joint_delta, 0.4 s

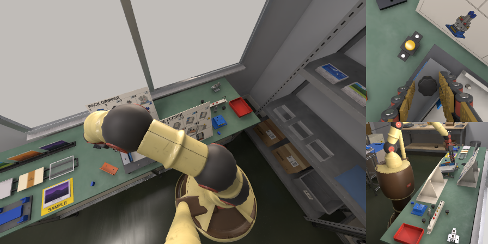R joints -63 29 29 81 -15 34 -159, 375 575 133, 20 5 -98, 80 -59 13, 38. Torso joints 263. Base. Camera 40 191 955, 47 -7 -88, -13 -99 1

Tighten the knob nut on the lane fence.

R500499500501500500499479 B500500500
